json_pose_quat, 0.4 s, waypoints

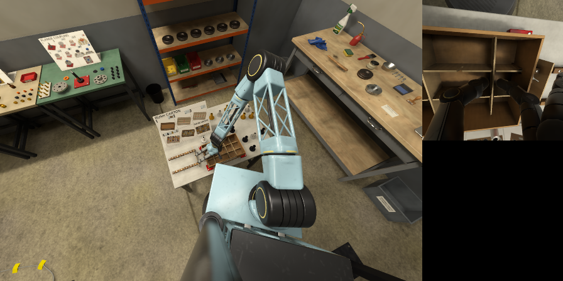R 381 292 50, -7 12 -99, -56 82 13, 15, tips 0 -20 176, 30 126 156, 0 18 178, -30 125 156. Base. Head 13 65. Camera 0 217 1135, 42 9 -90, 22 -98 0
{"arm": {"position": [0.381, 0.292, 0.050], "rotation": [0.015, 0.297, -0.953, -0.066], "gripper": 0.015, "thumb": [0.000, -0.020, 0.176], "index": [0.030, 0.126, 0.156], "middle": [0.000, 0.018, 0.178], "ring": [-0.030, 0.125, 0.156]}, "base": [0.000, 0.000, 0.000], "head": [0.221, 1.131]}

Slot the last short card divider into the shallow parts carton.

{"arm": {"position": [0.382, 0.292, 0.077], "gripper": 0.014, "index": [0.030, 0.125, 0.157]}}
